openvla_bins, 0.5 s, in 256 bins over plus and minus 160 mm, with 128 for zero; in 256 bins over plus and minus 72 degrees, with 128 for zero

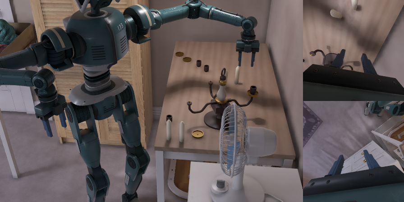R -355 104 1442, 10 86 49, 58 -45 68, 60. L 480 -189 1956, 3 88 47, 98 5 -17, 50. Base. Camera 1940, -3 -84 -54

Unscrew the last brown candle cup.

128 128 128 128 128 128 140 128 134 116 130 142 137 116 128 128 128
